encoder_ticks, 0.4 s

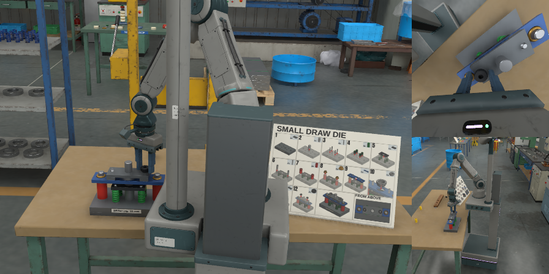R joints -32 33 30 128 -36 28 -66, 268 327 147, 0 0 -100, 39 92 0, 39. Torso joints 615. Base. Camera -1068 -55 809, 92 13 -37, 15 -99 3
1688,2420,2392,3506,1637,2363,1295,39,615,0,0,2048

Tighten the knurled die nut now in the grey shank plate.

1811,2475,2544,3506,1475,2428,803,39,615,0,0,2048
